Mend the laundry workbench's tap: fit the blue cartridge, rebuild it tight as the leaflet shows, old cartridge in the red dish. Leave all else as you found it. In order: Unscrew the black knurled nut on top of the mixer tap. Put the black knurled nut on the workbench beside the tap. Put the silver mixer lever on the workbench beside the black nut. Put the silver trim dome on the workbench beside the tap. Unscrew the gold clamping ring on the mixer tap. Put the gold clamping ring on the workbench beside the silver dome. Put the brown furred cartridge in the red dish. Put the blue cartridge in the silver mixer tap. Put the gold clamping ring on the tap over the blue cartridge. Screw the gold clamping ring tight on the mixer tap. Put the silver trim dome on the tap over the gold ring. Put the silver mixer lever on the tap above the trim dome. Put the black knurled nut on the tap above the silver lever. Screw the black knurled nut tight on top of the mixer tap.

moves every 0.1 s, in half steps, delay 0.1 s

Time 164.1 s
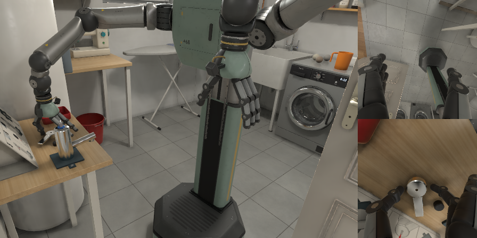C526 R366643482500600500600500494056t500462645i523602629m500536646r477602629e402530534 L530565386500600500427500569126t500576645i523426647m500426647r477426647e602479397

hold
R502498502t500502500m500498500
R502498504500498500500t500505500m500495500
Rt500509500m500492500
Rt500511500m500490500
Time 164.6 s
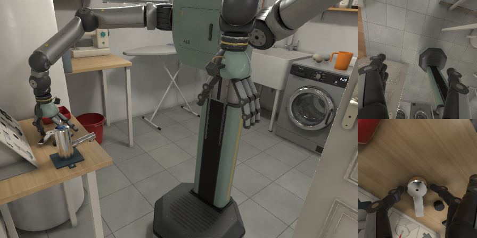C526 R366643482500600500600500495051t500464645i523602629m500533646r477602629e402530534 L530565386500600500427500569126t500576645i523426647m500426647r477426647e602479397

Rt500503499m500496499
Rt500512497i500496503m500482495r500496503
Rt500522493i500494505m500467487r500494505
Rt500529489i500494505m500459480r500494505
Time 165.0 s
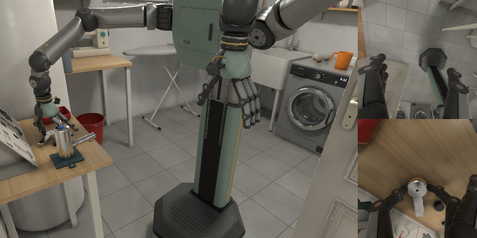C526 R366643482500600500600500495038t500470645i523600631m500526646r477600631e402530534 L530565386500600500427500569126t500576645i523426647m500426647r477426647e602479397

Ri500494505r500494505
R502494500500498500500t500530488i500494505m500459480r500494505
R504470498500488500500t500529489i500493505m500460481r500493505
R506440494500476500500t500528489i500493504r500493504
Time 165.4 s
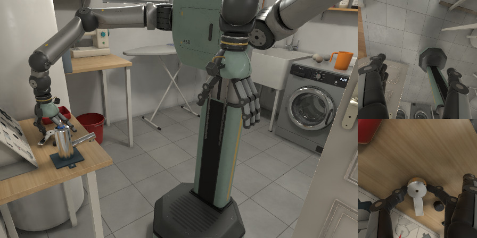C526 R366642482500600500600500497036t500472644i523593637m500526646r477593637e402528534 L530565386500600500427500569126t500576645i523426647m500426647r477426647e602479397

R519410483500456498500
R534394468500436498500i500494503m500461481r500495503e502444494
R543390453502420498500t500527490i500493504r500493504e508440476
R548396445502410496500
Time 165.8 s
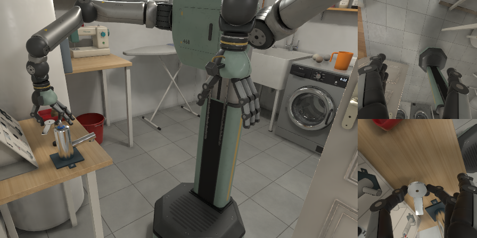C526 R372619475501600500590499543036t500472644i523584642m500526646r477585642e402515535 L530564386500600500427500569126t500576645i523426647m500426647r477426647e602478397

R552406439502406494500i500494503m500461482
R555414436500406494500
R559424434498404494500i500497501r500498501
R559430432498406494500
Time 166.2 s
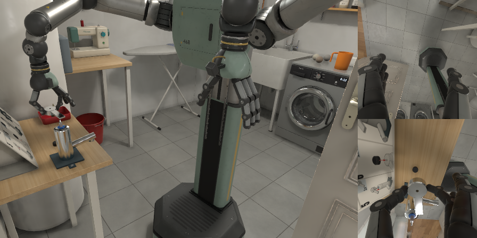C526 R382602462503600502547497588036t500472644i523579645m500526646r477581644e406502524 L530565386500600500427500569126t500576645i523426647m500426647r477426647e602479397

R561444428498406494500
R559464432496408494500
R550494443496412494500
R535522460496422494500
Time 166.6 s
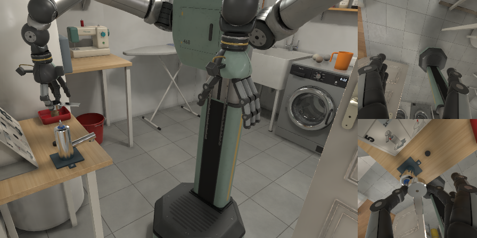C526 R395592447506600503477498597036t500472644i523578645m500526646r477580645e414496511 L530565385500600500427500569126t500576645i523426647m500426647r477426647e602479397

R519534481496440494500e510520465
R506530494496460496500e501522482
R502520502498480498500
hold
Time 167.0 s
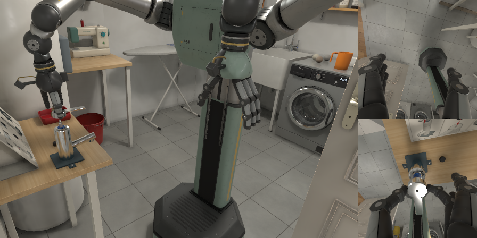C526 R399599442508600505441501581036t500472644i523578645m500526646r477580645e415499506 L530565385500600500427500569126t500576645i523426647m500426647r477426647e602479397

R500498502
R500498502
hold
hold
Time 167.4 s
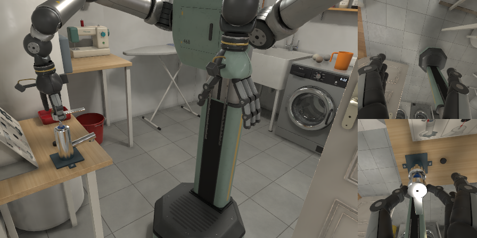C526 R398600442508600505440501580036t500472644i523578645m500526646r477580645e415499506 L530565385500600500427500569126t500576645i523426647m500426647r477426647e602479397

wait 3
R502498504
hold
R500498504
R500498504500498500500
hold
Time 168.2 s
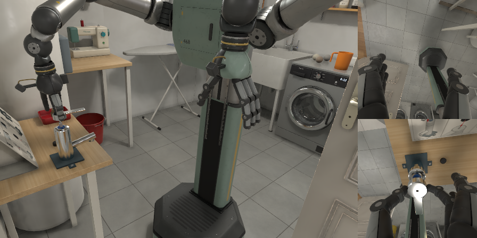C526 R398600442508600505440501580036t500472644i523578645m500526646r477580645e415499506 L530565386500600500427500569126t500576645i523426647m500426647r477426647e602479397

hold
R500500502500502502500
R500502500502504502500
R502506500
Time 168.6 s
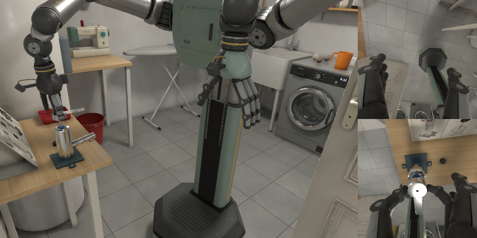C526 R398600442507600505441500581036t500472644i523578645m500526646r477580645e415499505 L530565386500600500427500569126t500576645i523426647m500426647r477426647e602479397

R500508502
R500508504
R502508504e496520496
R502508504
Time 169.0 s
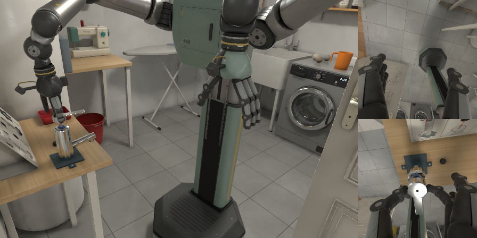C526 R398602442507600506441499581036t500472644i523578645m500526646r477580645e415502505 L530565385500600500427500569126t500576645i523426647m500426647r477426647e602479397

R502510504
R500508504
R500508502
R500508502
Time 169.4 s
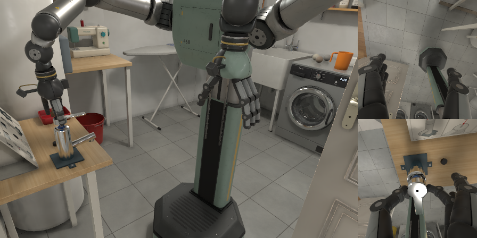C526 R398604442507600506441499581036t500472644i523578645m500526646r477580645e414504505 L530565386500600500427500569126t500576645i523426647m500426647r477426647e602479397

R502508502
R500508504
R500508504
R500508504
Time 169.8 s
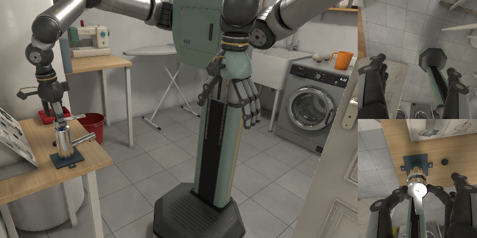C526 R398607442507600506441499581036t500472644i523578645m500526646r477580645e414505505 L530565385500600500427500569126t500576645i523426647m500426647r477426647e602479397

R500508502
hold
R500500504
hold
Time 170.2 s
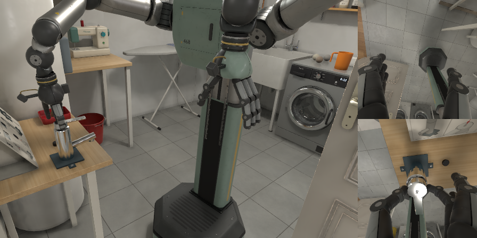C526 R398608442507600506441499581036t500472644i523578645m500526646r477580645e414506504 L530565386500600500427500569126t500576645i523426647m500426647r477426647e602479397

hold
Rt500514496m500479493
R500500504500502500500t500499500m500499500
Rm500501500
hold
R502500502t500500499
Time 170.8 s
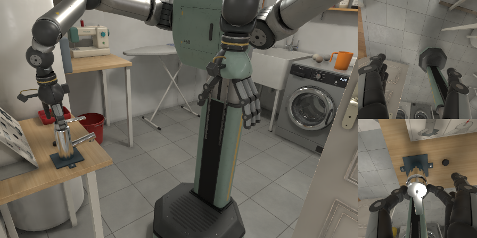C526 R398608442507600506442499581041t500469644i523578645m500528646r477580645e414506504 L530565386500600500427500569126t500576645i523426647m500426647r477426647e602479397

Rt500499500m500501500
R502496502t500496500i500502499m500505500r500501499
R502490504t500492500i500512494m500509500r500512493
R500470504i500514492m500507500r500516490
R496450506500504500500t500496500i500514492r500515490
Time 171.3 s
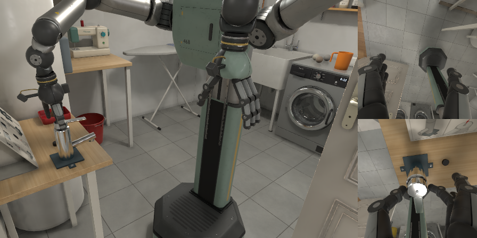C526 R398606442507600506442499581053t500464644i523587641m500535646r477589640e414504505 L530565385500600500427500569126t500576645i523426647m500426647r477426647e602479397

R483442521500518502500i500513491r500512491
R467448542500530504500i500511492r500508494
R449480565500540504500r500506496
R437518578500548504500i500504496
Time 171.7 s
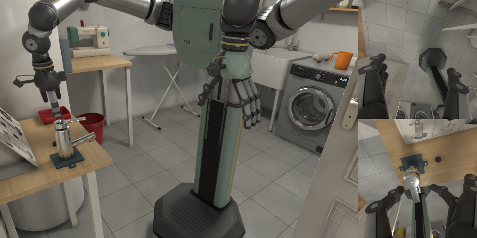C526 R393596448506600504456498590056t500462644i523600632m500536646r477600631e411499514 L531565385500600500427500569126t500576645i523426647m500426647r477426647e602479397

R439562572500552506500r500501499
R448594559500554506500i500501499
R465612542498552506500r500502498
R478616529498552506500i500503498r500503497
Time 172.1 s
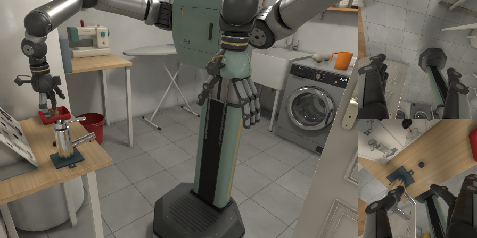C526 R380612462504600502495498600056t500462644i523599632m500536646r477600631e405511524 L530565386500600500427500569126t500576645i523426647m500426647r477426647e602479397

R489604517498550506500i500504497
R495588510498544504500i500502498
R500566504498534504500
R502544502498524504500i500501499
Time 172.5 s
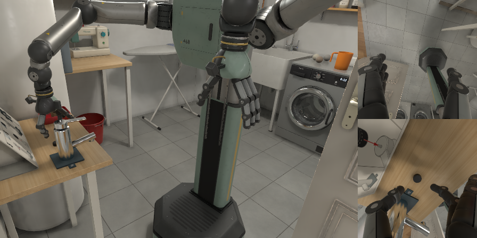C526 R378635465501600501532499595056t500462644i523601631m500536646r477600631e404525524 L530565386500600500427500569126t500576645i523426647m500426647r477426647e602479397

R502522500498512502500
hold
hold
hold
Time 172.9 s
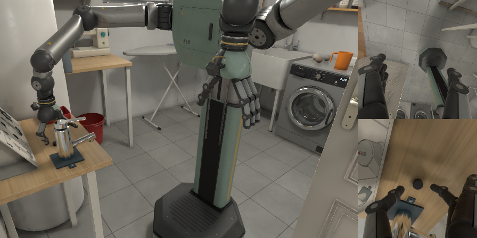C526 R378638465500600500537500593056t500462644i523601630m500536646r477600631e404527524 L530565386500600500427500569126t500576645i523426647m500426647r477426647e602479397

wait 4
R502498500
hold
hold
hold
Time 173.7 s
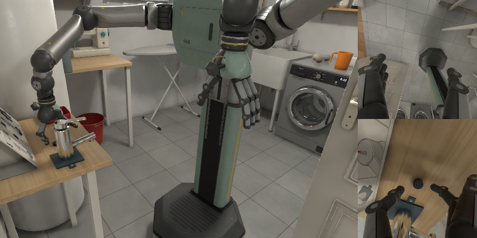C526 R378638465500600500537500593056t500462644i523601630m500536646r477600631e404527524 L530565386500600500427500569126t500576645i523426647m500426647r477426647e602479397

R504510504t500503501i500501499m500497501r500502498
R506520504t500505501m500495501
R504522502
R502516502t500505500m500495500r500503497
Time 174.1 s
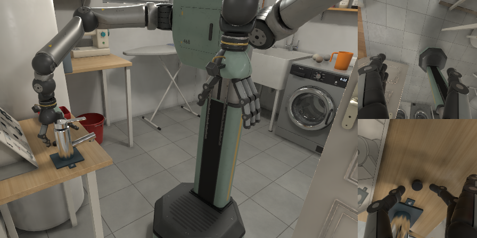C526 R378642465500600500537500593049t500466645i523601631m500532647r477599632e404529523 L530565386500600500427500569126t500576645i523426647m500426647r477426647e602479397

R502510502t500506499i500501499m500490498r500502498
Rt500502500i500502498m500498500r500503497
R502500502t500501500i500503497r500503498
hold
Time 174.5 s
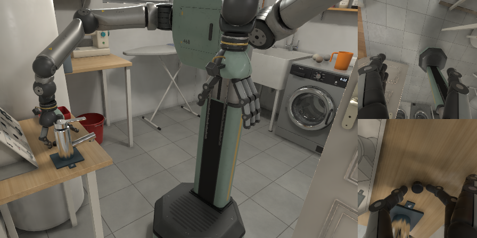C526 R378643465500600500537500593040t500469645i523600631m500527646r477599632e404530523 L530565386500600500427500569126t500576645i523426647m500426647r477426647e602479397

Rr500504496
Rr500502498
Rm500503500
hold
Rt500502500i500502498m500499500
Rt500505500m500494500
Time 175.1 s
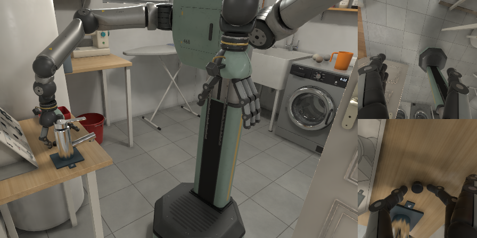C526 R378643465500600500537500593042t500469645i523600631m500529646r477602629e404530523 L530565386500600500427500569126t500576645i523426647m500426647r477426647e602479397

R500500504500498500500t500509500m500490500
Rt500511500m500489500
Rt500506499m500492498
Rt500517494i500500499m500476490r500495504
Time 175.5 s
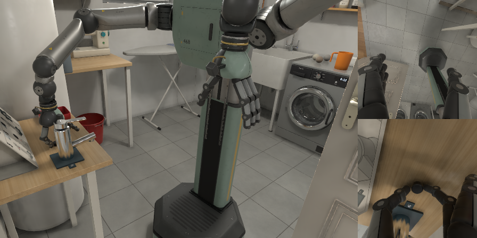C526 R378643465500600500536500593023t500477645i523599632m500519646r477602629e404530523 L530565386500600500427500569126t500576645i523426647m500426647r477426647e602479397

Rt500526488i500497502m500465480r500494505
Rt500526488i500495504m500466481r500494505
Rt500526488i500495504m500466481r500494505
Ri500497502r500494505
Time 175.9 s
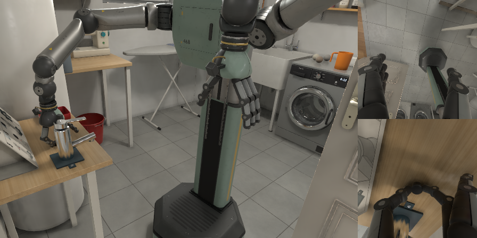C526 R378643465500600500536500593019t500480644i523592638m500516645r477596635e404530523 L530565386500600500427500569126t500576645i523426647m500426647r477426647e602479397

Rt500525489i500498501r500493505
Ri500498501r500493504
R502494502500498500500t500524489i500496502r500495503
R502468502500490500500i500495503r500494503
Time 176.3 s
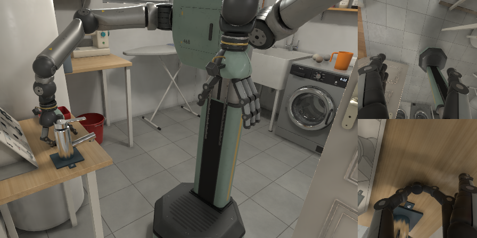C526 R378643465500600500536500593019t500480644i523588640m500516645r477588640e404530523 L530565386500600500427500569126t500576645i523426647m500426647r477426647e602479397

R502436500500480500500i500495503r500493504
R504404496500462500500i500495503
R509382491500444500500r500495502
R515374483500430500500
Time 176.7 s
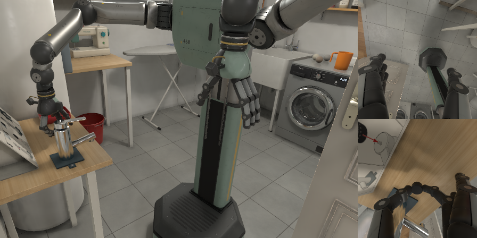C526 R379624464500600499508501600019t500480644i523583643m500516645r477581644e403517526 L530565386500600500427500569126t500576645i523426647m500426647r477426647e602479397

R522376475500424500500e515416489
R533384464500420500500r500498501e522420475
R543394453502416500500e529428462
R554422442502416500500e534446448
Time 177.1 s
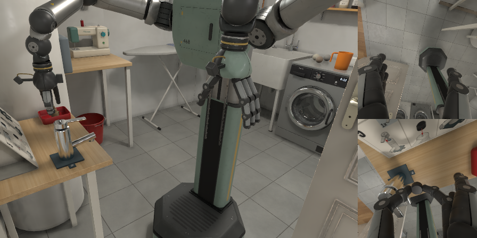C526 R386598456500600499449500586019t500480644i523582644m500516645r477578645e407499523 L530565386500600500427500569126t500576645i523426647m500426647r477426647e602478397

R563450434500418498500e536460438
R554496444500424498500e528488442
R539530457500434500500
R522542477500450500500
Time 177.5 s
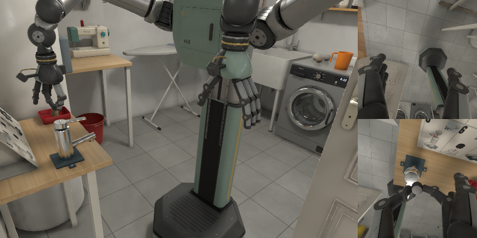C526 R397596443500600500410500544019t500480644i523582644m500516645r477577645e413495512 L530565385500600500427500569126t500576645i523426647m500426647r477426647e602479397

R509534493500466500500
R504520502498482500500
R502506504498494500500
hold
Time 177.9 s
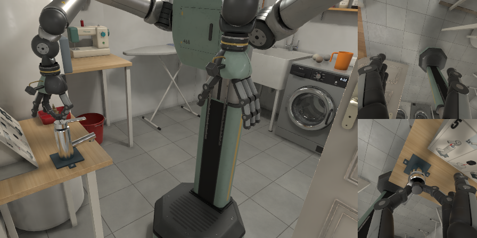C526 R398601442500600500404500528019t500480644i523582644m500516645r477577645e414497510 L530565386500600500427500569126t500576645i523426647m500426647r477426647e602479397

hold
hold
R500500504
hold
hold
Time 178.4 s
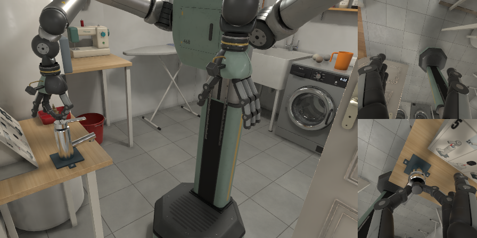C526 R398601442500600500404500528019t500480644i523582644m500516645r477577645e414497510 L530565385500600500427500569126t500576645i523426647m500426647r477426647e602479397

hold
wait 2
R502500502
R504502502
R504506504
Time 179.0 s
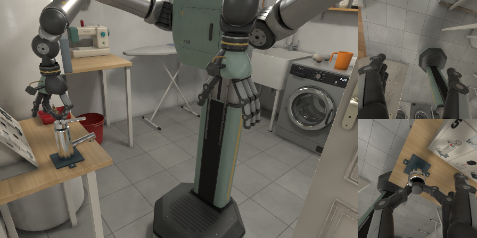C526 R398601442500600500404500528019t500480644i523582644m500516645r477577645e414497510 L530565386500600500427500569126t500576645i523426647m500426647r477426647e602479397

R502508504
R500508504
R500508502
R502506502
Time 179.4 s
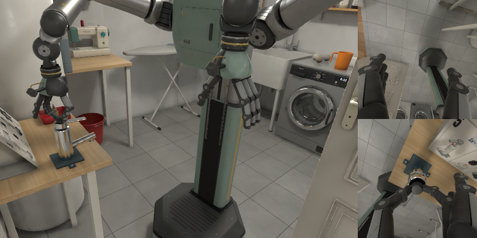C526 R398603442500600500404500528019t500480644i523582644m500516645r477577645e413498509 L530565386500600500427500569126t500576645i523426647m500426647r477426647e602479397

hold
hold
hold
R502498504500528500500
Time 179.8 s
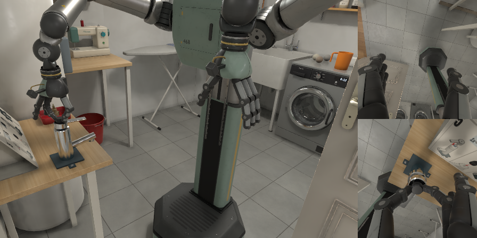C526 R398604442500600500404500528019t500480644i523582644m500517645r477577645e413498509 L530565386500600500427500569126t500576645i523426647m500426647r477426647e602479397

R502498502500558500500e492524501
R502498502500580500500e488538501
R502498502500594500500
R502498502500602500500
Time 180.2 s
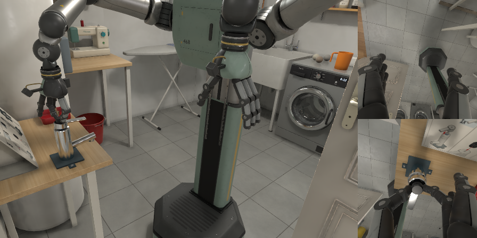C526 R398604442500600500427500569019t500480644i523582644m500517645r477577645e411504511 L530565386500600500427500569126t500576645i523426647m500426647r477426647e602479397

R502498502500604500500t500523490m500466482e496518500
R502498502500604500500
R502498502500602500500
R502498502500604500500e498516498
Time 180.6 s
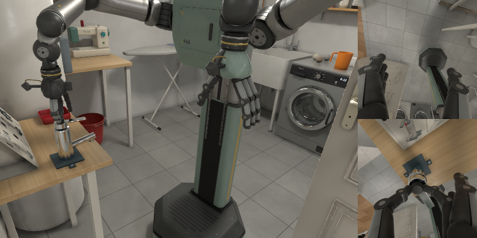C526 R399604442500600500497500600019t500481644i523582644m500517645r477577645e409509512 L530565386500600500427500569126t500576645i523426647m500426647r477426647e602479397

R502498502500604500500e505496492
R502500502500602500500t500522490m500467482
R502498502500602500500e502500494
R500498502500604500500
